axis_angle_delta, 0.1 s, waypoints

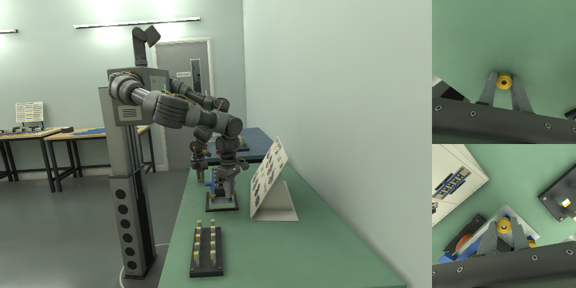R 520 -335 118, 0 0 -100, -37 -93 0, 24. L 301 58 17, 0 1 -100, 70 -72 0, 25. Base. Camera 645 -1278 552, -17 96 -23, 98 16 -6

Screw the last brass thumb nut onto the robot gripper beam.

right rotation: 0.90 -0.05 0.43 0.1; gripper: 0.0
left position: 0.0 -0.1 1.4; rotation: 0.32 -0.05 -0.95 0.4; gripper: 0.0
